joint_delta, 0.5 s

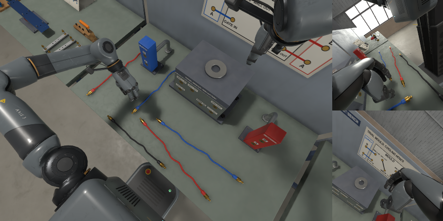R joints 125 45 -79 61 -86 89 -137, 591 3 553, 0 0 -100, 100 0 0, 30, tips 17 24 124, 26 70 125, 6 70 125, -13 40 67. L joints 69 108 -95 101 -32 73 78, 395 345 188, -13 -7 -99, 1 100 -8, 31, tips 17 -23 124, 26 -70 125, 6 -70 125, -13 -40 67. Torso joints 715. Base. Camera 249 7 871, 27 22 -94, 63 -78 0

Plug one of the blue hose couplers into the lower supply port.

R500500500500500500500501t500500500i500500500m500500500r500500499 L409414464455518399407501t500500500i500500500m500501500r500500499 B500500500
